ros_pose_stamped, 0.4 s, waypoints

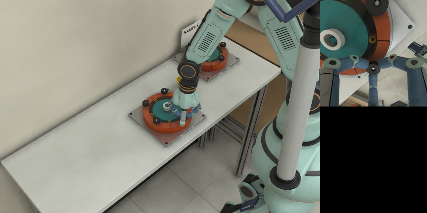R 317 151 896, 1 5 -100, -100 0 -1, 21, tips 0 -18 131, 16 8 132, -16 8 132. Base. Camera -186 945 1932, 42 -55 -72, -79 -61 1
pose: {position: {x: 0.3174, y: 0.1508, z: 0.8956}, orientation: {x: -0.707, y: 0.707, z: 0.014, w: 0.024}}
gripper: {position: 0.0205}
thumb: {thumb_x: 0.0000, thumb_y: -0.0185, thumb_z: 0.1315}
index: {index_x: 0.0164, index_y: 0.0080, index_z: 0.1316}
middle: {middle_x: -0.0161, middle_y: 0.0080, middle_z: 0.1317}
base: {forward: 0.0000, left: 0.0000, turn_left: 0.000}

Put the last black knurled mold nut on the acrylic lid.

pose: {position: {x: 0.3171, y: 0.1510, z: 0.8954}, orientation: {x: -0.579, y: 0.815, z: 0.010, w: 0.026}}
gripper: {position: 0.0066}
thumb: {thumb_x: 0.0000, thumb_y: -0.0137, thumb_z: 0.1287}
index: {index_x: 0.0118, index_y: 0.0048, index_z: 0.1287}
middle: {middle_x: -0.0111, middle_y: 0.0047, middle_z: 0.1286}
base: {forward: -0.0001, left: -0.0007, turn_left: 0.000}
